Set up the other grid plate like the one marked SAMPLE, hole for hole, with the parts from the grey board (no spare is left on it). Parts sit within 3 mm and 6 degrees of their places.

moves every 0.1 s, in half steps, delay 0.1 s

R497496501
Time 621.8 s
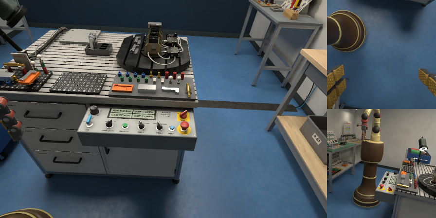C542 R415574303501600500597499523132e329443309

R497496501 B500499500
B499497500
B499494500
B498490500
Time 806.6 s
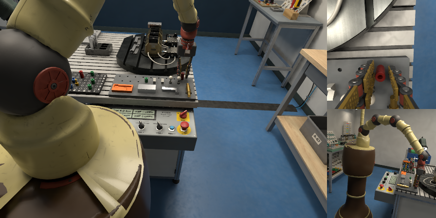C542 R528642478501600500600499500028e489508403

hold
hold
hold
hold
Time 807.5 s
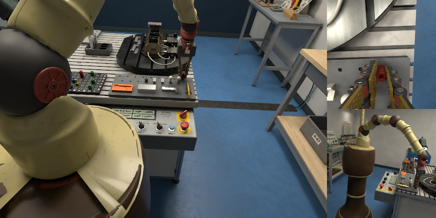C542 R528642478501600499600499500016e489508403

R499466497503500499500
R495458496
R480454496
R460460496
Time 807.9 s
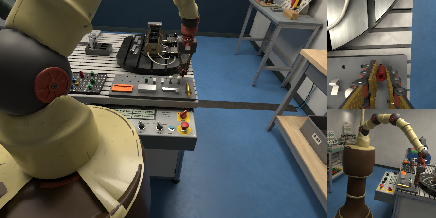C542 R528636478501600501600499500016e488504402

R432474497
R406488497
R390498498
R390498499
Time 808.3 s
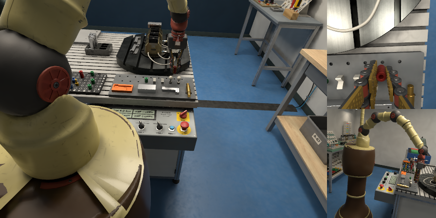C542 R513632478502600501600498500016e481497401

R392498500
R390498498
R390496498
R389498497
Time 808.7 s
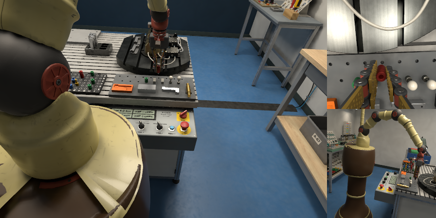C542 R492633478502600501600498500016e470493402

R388498499
R388496499
R390494498
R389496495
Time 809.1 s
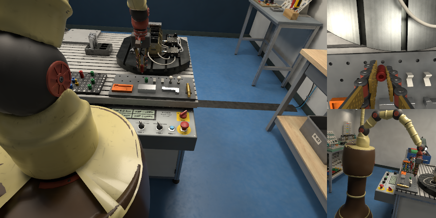C542 R469633478502600501600498500016e458490402

R389496495
R390494499500500500500
R389496501
R391500502
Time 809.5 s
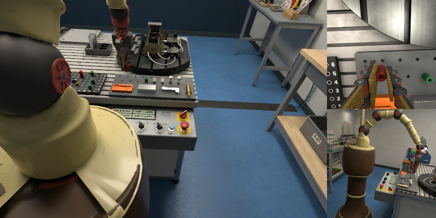C542 R447632478502600500600498500016e446488402

R398498501
R409496501
R421496497
R432496497
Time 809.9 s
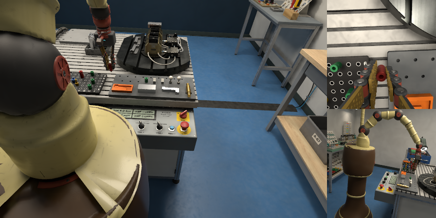C542 R427633478502600500600498500016e434489403

R444498498
R457500499
R471506497
R484510498
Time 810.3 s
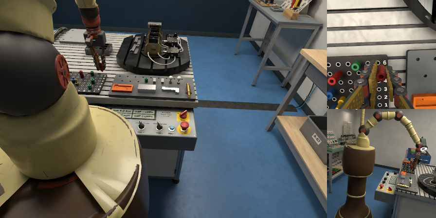C542 R416633478502600500600498500016e428490403

R494512498
R500514500
R503512499
R503512499
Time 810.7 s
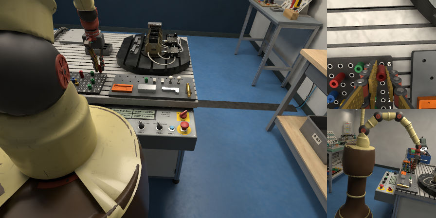C542 R414637478502600500600498500016e426492404

R502508496
R502506496
R502504496
R501502498
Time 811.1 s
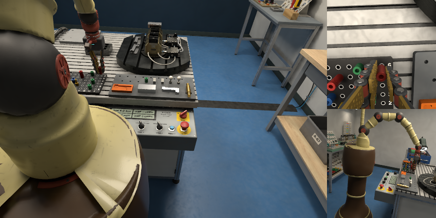C542 R414639478502600500600498500016e426494404

hold
hold
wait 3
R505496498
hold
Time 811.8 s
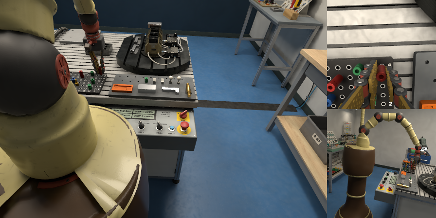C542 R414639478502600500600498500016e426495405

hold
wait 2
R503498499
R503500499
R503502499
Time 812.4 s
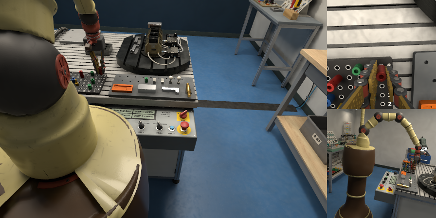C542 R415639478502600500600498500016e426495405

R501502498
R501502498
R502502496
R502502496
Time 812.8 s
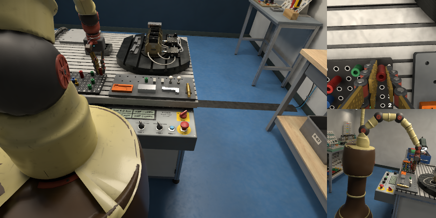C542 R415641478502600500600498500016e426495405

R503502497
R503502497500502500500
R503502497
hold
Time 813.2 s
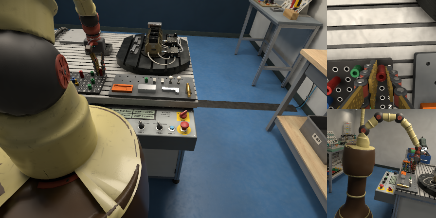C542 R415642478502600500600498499016e426496405

R502502496
R503502497
R503504497
hold
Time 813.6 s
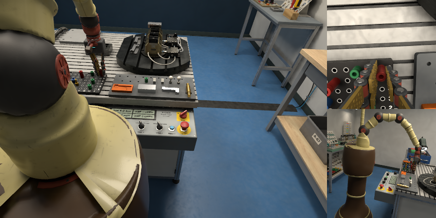C542 R415642478502600501600498499016e426497406

hold
R503496499500500500500
hold
hold
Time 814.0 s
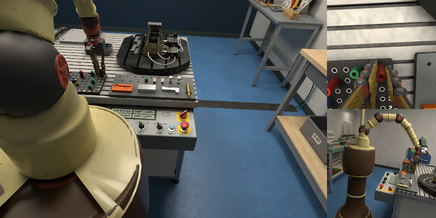C542 R415642478502600500600498499016e426497406

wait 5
R503496497500500500514
R503496497500500500512
hold
hold
R501496498
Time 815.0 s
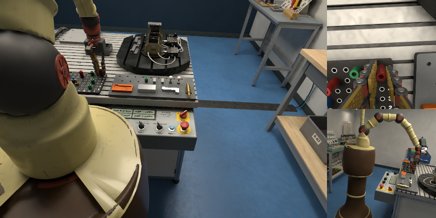C542 R415642478501600500600499499020e426497406

hold
hold
hold
R501492498
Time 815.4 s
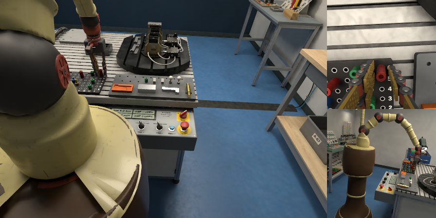C542 R415642478502600500600498499028e426497406

R502484496
R502470496
R504458495
R518454494
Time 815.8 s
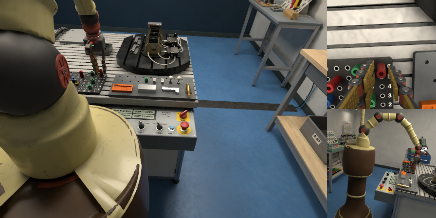C542 R415639478502600500600498499028e426495405

R538458492499500502500
R571476486
R598490483
R610500476
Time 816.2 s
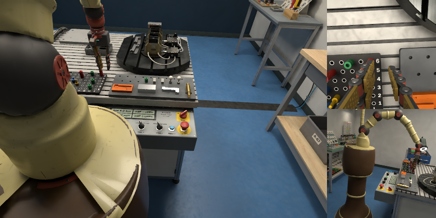C542 R424633476501600500600499499028e431489402

R609496478
R610496476
R613494478
R611494479
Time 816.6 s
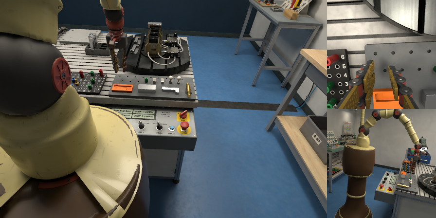C542 R446633472500600500600500499028e443486400

R605494481
R591496484499498497500
R577498487
R561498489
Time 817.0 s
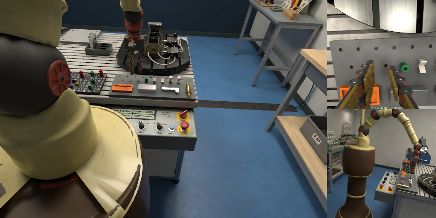C542 R467633469500600500600500500028e455485399

R552498489
R541498491
R532500492
R518506494
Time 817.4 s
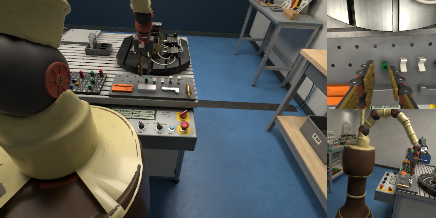C542 R477633468501600500600499500028e461486398

R508512497
R501512498
R497510497
R497508497
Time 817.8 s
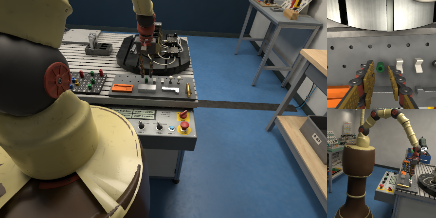C542 R479636467501600499600499500028e462487399

R497504497
R499502497
hold
hold
